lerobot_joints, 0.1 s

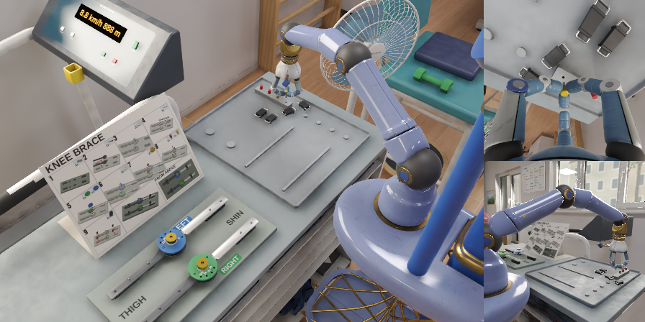R joints 17 55 -8 57 7 68 -24, 631 -212 63, 0 0 -100, 100 0 0, 7, tips 0 -12 132, 10 6 132, -10 6 132. Torso joints 539. Base. Camera -129 949 1138, 44 -53 -72, -76 -65 1
{"j1.pos": 16.8, "j2.pos": 55.2, "j3.pos": -7.6, "j4.pos": 57.1, "j5.pos": 6.6, "j6.pos": 68.2, "j7.pos": -23.7, "grip.pos": 5, "thumb_x.pos": 0.0, "thumb_y.pos": -11.8, "thumb_z.pos": 131.9, "index_x.pos": 9.9, "index_y.pos": 5.6, "index_z.pos": 131.6, "middle_x.pos": -10.3, "middle_y.pos": 5.7, "middle_z.pos": 131.8, "t1.pos": 538.9, "forward.pos": 0.0, "left.pos": 0.0, "turn_left.pos": 0.0}

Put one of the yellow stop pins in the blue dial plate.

{"j1.pos": 15.4, "j2.pos": 52.0, "j3.pos": -7.7, "j4.pos": 61.3, "j5.pos": 6.5, "j6.pos": 67.3, "j7.pos": -22.8, "grip.pos": 0, "thumb_x.pos": 0.0, "thumb_y.pos": -7.2, "thumb_z.pos": 129.3, "index_x.pos": 4.3, "index_y.pos": 1.9, "index_z.pos": 128.1, "middle_x.pos": -4.3, "middle_y.pos": 1.9, "middle_z.pos": 127.9, "t1.pos": 539.0, "forward.pos": 0.0, "left.pos": -0.2, "turn_left.pos": 0.0}
